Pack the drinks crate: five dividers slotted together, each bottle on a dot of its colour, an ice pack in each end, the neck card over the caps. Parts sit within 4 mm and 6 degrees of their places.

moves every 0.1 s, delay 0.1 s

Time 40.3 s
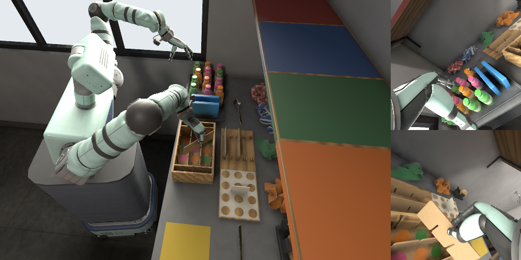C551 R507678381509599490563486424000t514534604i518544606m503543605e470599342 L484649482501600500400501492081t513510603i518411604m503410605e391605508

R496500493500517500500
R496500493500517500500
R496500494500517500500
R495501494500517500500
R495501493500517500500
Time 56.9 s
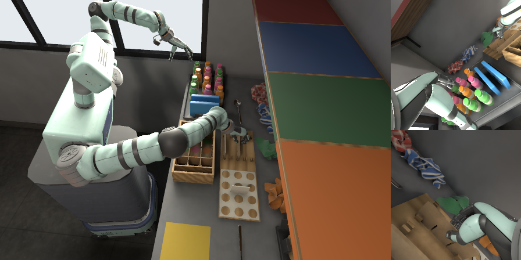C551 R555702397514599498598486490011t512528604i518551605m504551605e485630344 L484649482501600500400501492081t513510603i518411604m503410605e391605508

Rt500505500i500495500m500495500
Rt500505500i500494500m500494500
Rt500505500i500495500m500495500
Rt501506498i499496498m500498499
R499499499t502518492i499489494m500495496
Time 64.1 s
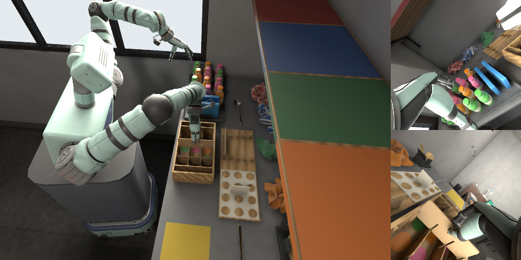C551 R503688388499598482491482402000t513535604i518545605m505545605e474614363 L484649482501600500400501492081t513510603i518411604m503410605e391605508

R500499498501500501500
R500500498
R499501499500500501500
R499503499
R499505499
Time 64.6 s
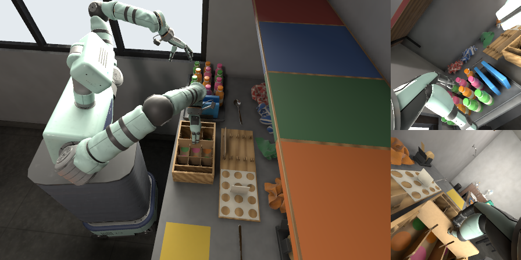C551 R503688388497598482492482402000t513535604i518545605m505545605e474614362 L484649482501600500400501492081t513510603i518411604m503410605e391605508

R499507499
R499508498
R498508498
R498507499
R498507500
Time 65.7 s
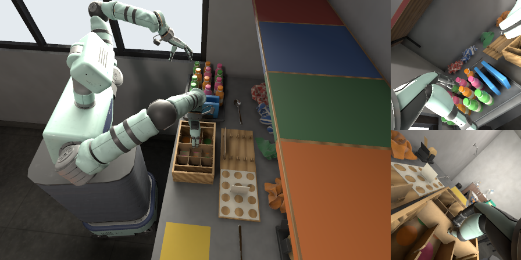C551 R503696388498598482492482402000t513535604i518545605m505545605e476620363 L484649482501600500400501492081t513510603i518411604m503410605e391605508

R499500499
R499502499
R499503499
R499504499
R499505499
R499506499
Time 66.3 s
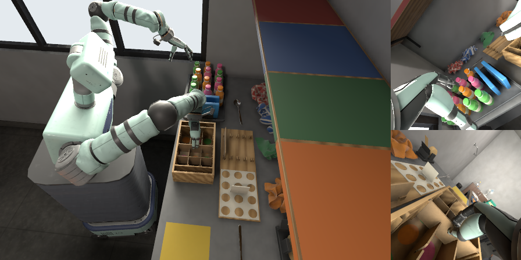C551 R503698388498598482492482402000t513535604i518545605m505545605e477621363 L484649482501600500400501492081t513510603i518411604m503410605e391605508

R499506499
R499505499
R499504499
R499502499
R499500499
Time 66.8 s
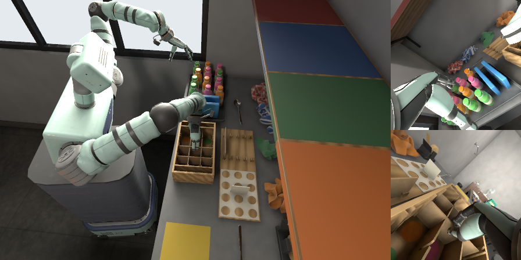C551 R503702388498598482492482402000t513535604i518545605m505545605e478624364 L484649482501600500400501492081t513510603i518411604m503410605e391605508

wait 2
Rt502514494i499490496m500494497
Rt500499500i500499500m500499500
Ri500501500m500501500
R499500499t500498500i499501500m500502500
Ri500502500
Rt500498500i500503500m500503500
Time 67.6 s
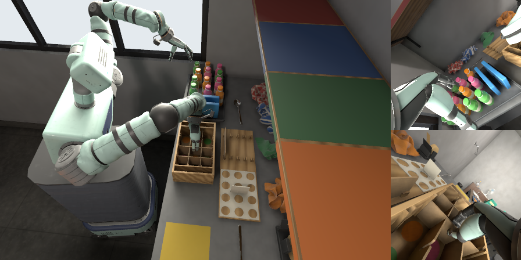C551 R503702389498598482492482402001t513533604i519547606m505547605e478624364 L484649482501600500400501492081t513510603i518411604m503410605e391605508

Rt500496500i500504500m500503500
Rt500497500
Rt500497500
Rt500498500i499501500m499501500
hold
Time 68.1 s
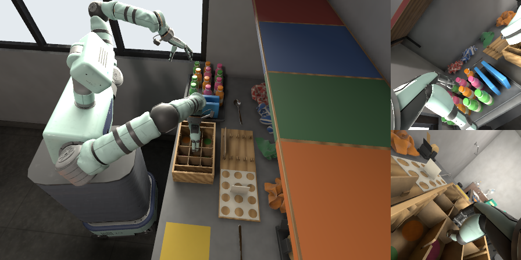C551 R503702389498598482492482402009t513529604i519551606m505550605e478624364 L484649482501600500400501492081t513510603i518411604m503410605e391605508

hold
hold
R499494499t500499501
R499489499
R499482498t500499500e499493497
R500476498
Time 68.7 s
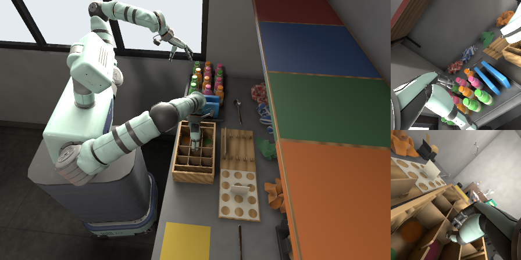C551 R503700389498598482492482402011t513528605i518551606m504551605e477623364 L484649482501600500400501492081t513510603i518411604m503410605e391605508

R501477499500498501500
R502480501500494501500
R506486502500490500500
R509492502501486500500
R511496503501484500500
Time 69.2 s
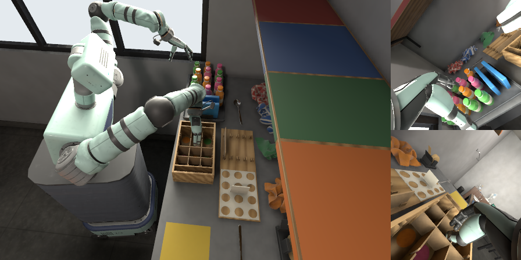C551 R505690389498598482501482402011t513527604i518551606m504551605e475616363 L484649482501600500400501492081t513510603i518411604m503410605e391605508

R512498503500483500500
R511498503500483500500
R511497504501483499500
R512497504501483500500
R512497503501483500500
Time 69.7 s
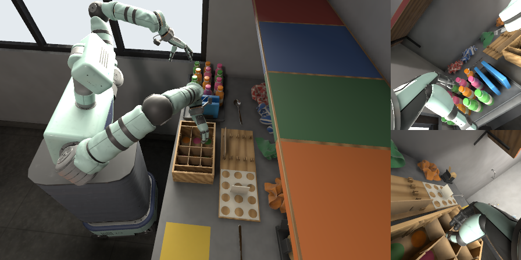C551 R512689391503599484532483407011t513527604i518551606m504551605e474614362 L484649482501600500400501492081t513510603i518411604m503410605e391605508

R511498503501483500500
R512498503501483500500
R512498504501482500500
R511498504501483500500
R511498503501483500500
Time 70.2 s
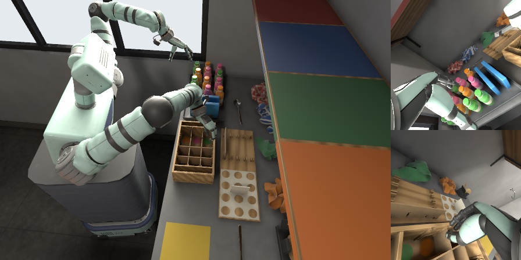C551 R520689394507599486561485422011t513527604i518551606m504551605e475612358 L484649482501600500400501492081t513510603i518411604m503410605e391605508

R512498503501483499500
R512498502501483500500
R511498502501483500500
R512497503501483500500
R512497503501483500500
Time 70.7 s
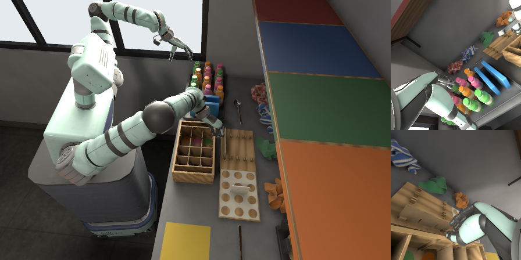C551 R528688396511599491585486449011t513527604i518551606m504551605e477612351 L484649482501600500400501492081t513510603i518411604m503410605e391605508

R512497503501483500500
R511498502501483500500
R511502501501485500500
R511506501501487500500
R509510500501490500500
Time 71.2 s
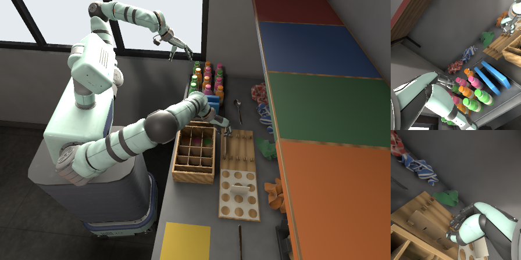C551 R534688398513599495596487475011t513527604i518551606m504551605e479613345 L484649482501600500400501492081t513510603i518411604m503410605e391605508

R507513498501492499500
R505511498501494499500
R502506499500497500500
R500502499500499500500
hold
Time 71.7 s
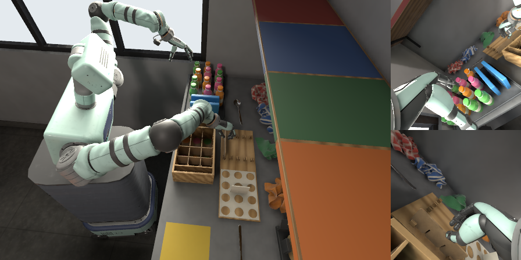C551 R539695399513599498598487489011t513527604i518551606m504551605e482618342 L484649482501600500400501492081t513510603i518411604m503410605e391605508

hold
R500501499
R500503499
R499506500
R498508500501499499500
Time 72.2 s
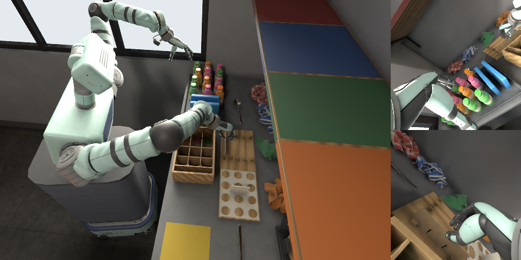C551 R539696399513599498598487489011t513527604i518551606m504551605e482619342 L484649482501600500400501492081t513510603i518411604m503410605e391605508

R498508499
R499508499500500500500
R499506499
R500503499
R500501499
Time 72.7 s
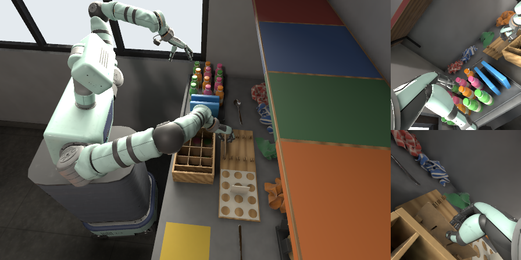C551 R539701399514599498598486489011t513527604i518551606m504551605e483622343 L484649482501600500400501492081t513510603i518411604m503410605e391605508

hold
hold
Rt500502500i500496500m500497500
Rt500504500i500494500m500495500
Ri500494500
Rt500504501i500493500m500495500
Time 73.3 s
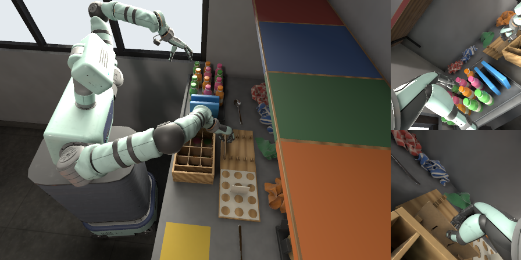C551 R539702399514599498598486489006t513529604i518548606m504548605e483622343 L484649482501600500400501492081t513510603i518411604m503410605e391605508

Rt500504501m500495500
Rt500504500
Rt500507497i499495498m500499499
Rt502518491i499488494m500496496
Rt503528485i498481490m500492494
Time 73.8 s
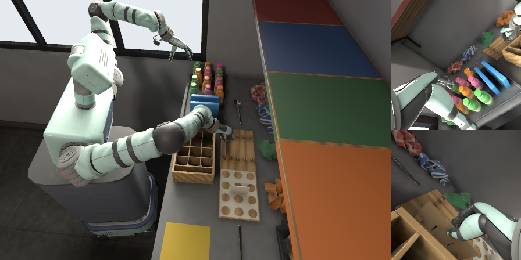C551 R539702399514599498598486489000t513532605i518543606m504544606e483622343 L484649482501600500400501492081t513510603i518411604m503410605e391605508

Rt504528484i498480489m500491494
Rt503527485m501491495
hold
hold
R499496499t504526486
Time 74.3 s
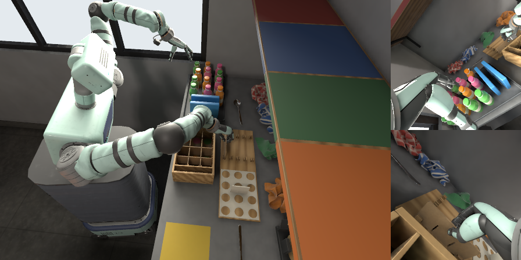C551 R539702399514599498598486489000t513534603i517543605m505544604e483622343 L484649482501600500400501492081t513510603i518411604m503410605e391605508

R498493499
R498487499
R498481499
R498476499
R499472499
